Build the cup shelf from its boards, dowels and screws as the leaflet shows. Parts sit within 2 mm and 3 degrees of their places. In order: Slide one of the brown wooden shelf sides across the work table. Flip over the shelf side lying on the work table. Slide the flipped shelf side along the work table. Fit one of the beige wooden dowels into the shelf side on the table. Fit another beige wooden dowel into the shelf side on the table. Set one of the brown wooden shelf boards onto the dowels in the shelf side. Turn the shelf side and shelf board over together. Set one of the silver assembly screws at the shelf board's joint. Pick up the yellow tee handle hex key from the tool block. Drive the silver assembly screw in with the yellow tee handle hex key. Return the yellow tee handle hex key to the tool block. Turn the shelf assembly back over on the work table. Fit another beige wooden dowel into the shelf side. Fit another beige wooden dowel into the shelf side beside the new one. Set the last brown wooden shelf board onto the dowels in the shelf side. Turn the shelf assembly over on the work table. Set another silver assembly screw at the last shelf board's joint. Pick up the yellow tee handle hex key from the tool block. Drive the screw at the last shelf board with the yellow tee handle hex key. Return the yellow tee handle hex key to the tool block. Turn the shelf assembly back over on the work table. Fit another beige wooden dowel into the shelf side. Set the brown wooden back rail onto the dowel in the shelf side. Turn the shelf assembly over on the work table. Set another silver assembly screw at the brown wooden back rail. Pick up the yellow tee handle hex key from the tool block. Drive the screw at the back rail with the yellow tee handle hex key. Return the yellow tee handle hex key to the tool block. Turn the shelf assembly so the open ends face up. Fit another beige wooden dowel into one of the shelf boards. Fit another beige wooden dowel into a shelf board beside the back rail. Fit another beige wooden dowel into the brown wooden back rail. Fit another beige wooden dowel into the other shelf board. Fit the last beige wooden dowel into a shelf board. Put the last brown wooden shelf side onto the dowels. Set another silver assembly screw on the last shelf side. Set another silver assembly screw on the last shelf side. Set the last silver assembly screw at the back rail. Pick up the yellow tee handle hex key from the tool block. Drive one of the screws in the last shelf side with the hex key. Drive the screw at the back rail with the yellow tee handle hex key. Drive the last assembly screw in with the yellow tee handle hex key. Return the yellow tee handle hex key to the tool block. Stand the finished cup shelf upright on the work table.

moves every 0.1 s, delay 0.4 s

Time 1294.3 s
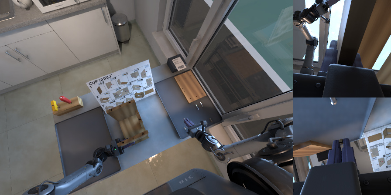C571 R566721288462562569408483465006e630618258 L479707253592498540460500592021e404632200

R466479525496502511500
R465477524495501511500
R464476523495501510500
R464474521495501510500
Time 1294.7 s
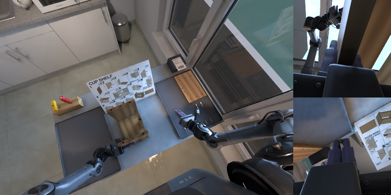C571 R550714302456559567410466471006e628616265 L479707253592498540460500592021e404632200

R464472517494500511500
R464470516494499511500
R464469515494499510500
R465468512494499510500
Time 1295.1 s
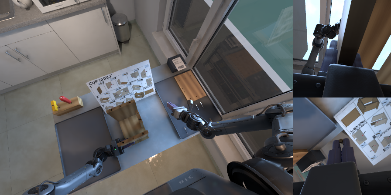C571 R534704312448556564417450477006e627614271 L479707253592498540460500592021e404632200

R465467509494498510500
R466466506493497510500
R466466504492497509500e494493514
R466465501492497509500
